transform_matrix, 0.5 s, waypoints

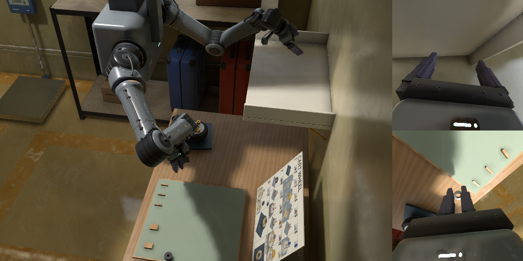R 218 -246 107, 0 0 -100, -67 -75 0, 19. L 662 243 462, 59 38 -71, -22 92 31, 94. Base. Camera 529 -1406 1459, -14 71 -69, 98 18 -2
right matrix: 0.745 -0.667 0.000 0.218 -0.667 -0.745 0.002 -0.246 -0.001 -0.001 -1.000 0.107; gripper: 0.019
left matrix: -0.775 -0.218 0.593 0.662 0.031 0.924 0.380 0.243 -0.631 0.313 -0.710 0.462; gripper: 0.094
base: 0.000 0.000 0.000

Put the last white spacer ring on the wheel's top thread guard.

right matrix: 0.671 -0.742 0.003 0.225 -0.742 -0.671 0.006 -0.056 -0.003 -0.006 -1.000 0.116; gripper: 0.010
left matrix: -0.775 -0.217 0.593 0.662 0.031 0.925 0.379 0.243 -0.631 0.312 -0.710 0.462
